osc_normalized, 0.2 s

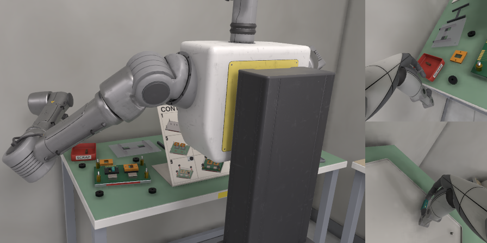R 590 -669 13, 0 0 -100, 14 -99 0, 13, tips 16 29 122, 18 71 123, 7 47 76, -11 44 68. L 656 332 77, 0 0 -100, -73 69 0, 21, tips 15 -25 122, 17 -77 124, 7 -47 80, -11 -43 71. Base. Camera -638 564 589, 83 -48 -30, -49 -87 4

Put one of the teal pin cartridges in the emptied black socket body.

[-0.001, 0.000, 0.011, 0.000, 0.000, 0.000, 1.00, -0.006, -0.004, 0.004, 0.000, 0.000, 0.000, 0.000, 0.000, -0.017, 0.000, 0.000, -0.007, 0.000, 0.000, 0.000, 0.000, 0.000, 0.000, 0.60, 0.000, 0.000, 0.000, 0.000, 0.000, 0.000, 0.000, 0.000, 0.000, 0.000, 0.000, 0.000, 0.000, 0.000, 0.000]
